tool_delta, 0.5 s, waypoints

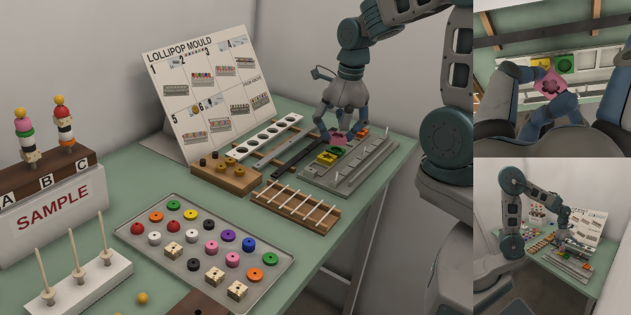R 281 494 941, 0 100 3, 100 0 0, 35, tips 0 -28 158, 129 0 133, 0 26 159, 23 0 99. Base. Camera 1434, 2 52 85, 100 -4 0

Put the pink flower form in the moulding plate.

R553536510498500549485t500509497i500500500m500487495r500500500
